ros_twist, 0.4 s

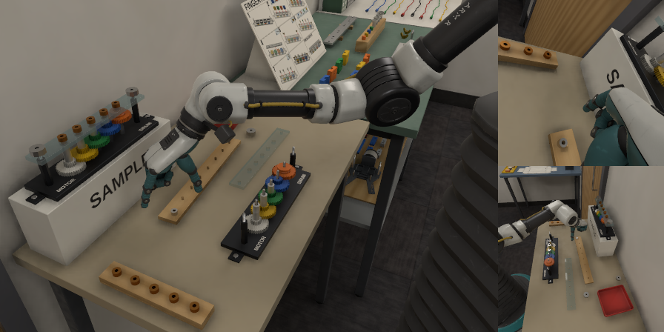R 569 -363 61, 1 0 -100, 99 16 1, 68, tips 15 -10 123, 16 102 125, 7 44 74, -10 40 66, -22 39 59. Base. Camera 605 302 608, -23 -77 -59, -96 28 0

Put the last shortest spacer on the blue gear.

twist: {linear: {x: 0.004, y: 0.001, z: -0.041}, angular: {x: 0.00, y: 0.00, z: 0.00}}
gripper: {position: 0.032}
thumb: {thumb_x: 0.000, thumb_y: 0.032, thumb_z: -0.043}
index: {index_x: 0.000, index_y: -0.031, index_z: -0.044}
middle: {middle_x: 0.000, middle_y: 0.000, middle_z: 0.000}
ring: {ring_x: 0.000, ring_y: 0.000, ring_z: 0.000}
little: {little_x: 0.000, little_y: 0.000, little_z: 0.000}
cmd_vel: {linear: {x: 0.000, y: 0.000}, angular: {z: 0.000}}
